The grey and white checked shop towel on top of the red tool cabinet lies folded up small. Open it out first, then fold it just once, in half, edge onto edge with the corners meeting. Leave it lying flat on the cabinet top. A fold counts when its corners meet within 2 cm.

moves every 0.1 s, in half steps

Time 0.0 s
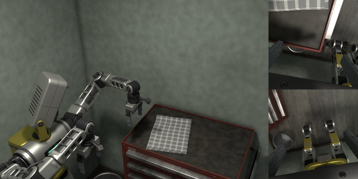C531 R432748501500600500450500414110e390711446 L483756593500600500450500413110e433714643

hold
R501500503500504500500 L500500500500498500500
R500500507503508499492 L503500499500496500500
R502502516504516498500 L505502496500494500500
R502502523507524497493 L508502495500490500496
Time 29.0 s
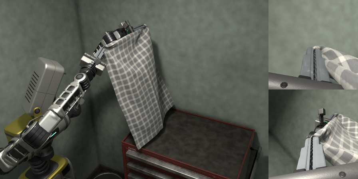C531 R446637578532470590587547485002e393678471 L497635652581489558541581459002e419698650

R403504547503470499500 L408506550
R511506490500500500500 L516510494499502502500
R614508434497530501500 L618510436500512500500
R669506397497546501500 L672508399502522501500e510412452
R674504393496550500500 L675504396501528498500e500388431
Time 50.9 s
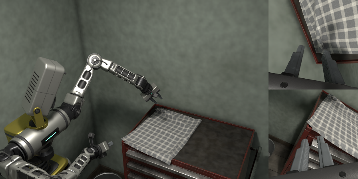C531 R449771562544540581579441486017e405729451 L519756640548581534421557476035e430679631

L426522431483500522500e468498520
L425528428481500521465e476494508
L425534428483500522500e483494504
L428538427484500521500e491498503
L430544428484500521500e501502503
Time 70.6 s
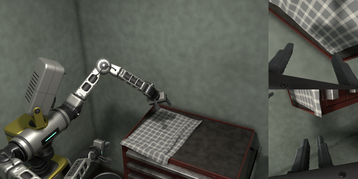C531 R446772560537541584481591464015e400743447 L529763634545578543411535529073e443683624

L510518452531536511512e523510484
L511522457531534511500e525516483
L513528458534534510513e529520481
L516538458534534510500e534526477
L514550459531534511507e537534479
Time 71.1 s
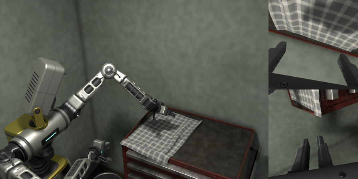C531 R446772560537541584481591464015e400743447 L533771622553568550424511564106e451688618

L513566468525528509500e541540474
L511576476520520506500e539548480
L508564488511512502500e528548497
L504548500e517538504
L503538507
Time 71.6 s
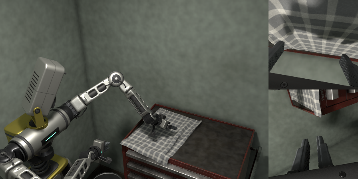C531 R446772561537541584481591464015e400743447 L535787619557564552433500574105e459699614

L503536507
L505534508
L505530508
L501518506
L502506501
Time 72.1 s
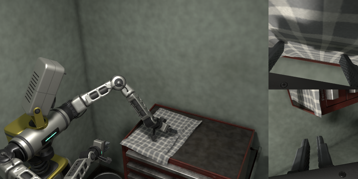C531 R446772560537541584481591464015e400743447 L536794620557564551433500574105e462704613

hold
hold
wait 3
L507504512500496500500
L515504521500492500500
L519504526499490502500
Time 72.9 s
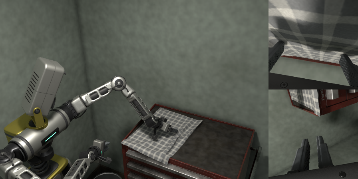C531 R445772560537541584481591464015e400743447 L537794622556564553431500572105e462706613

L517502525499492502500
L511492519500494500500
L507480512500494500500
L500460500
L493444488
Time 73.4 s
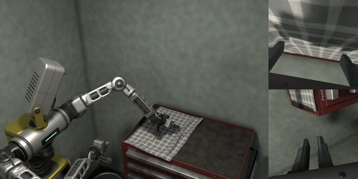C531 R446772561537541584481591464015e400743447 L540789626552564556427500568105e462705613

L485434483
L478428479
L465420480
L453416481
L440420483
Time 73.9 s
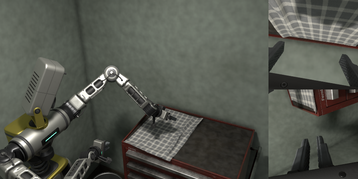C531 R446772560537541584481591464015e400743447 L532769621552564556427500568105e452691619

L433428485
L428436489e441450521
L429446492e444466528
L442462494e457490537
L462478497e473498528
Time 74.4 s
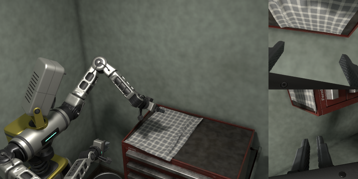C531 R445772560537541584481591464015e401743447 L514753618552564556427500568105e438682627

L482490498
L494496498
hold
hold
hold
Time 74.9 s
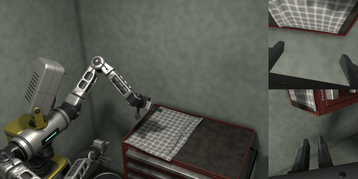C531 R446772561537541584481591464015e400743447 L512752617552564556427500568105e436681628

hold
hold
hold
hold
hold
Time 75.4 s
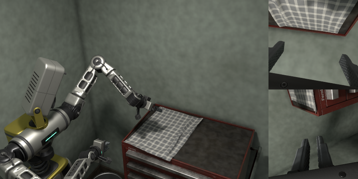C531 R446772561537541584481591464015e400743447 L512752617552564556427500568105e436681628

done
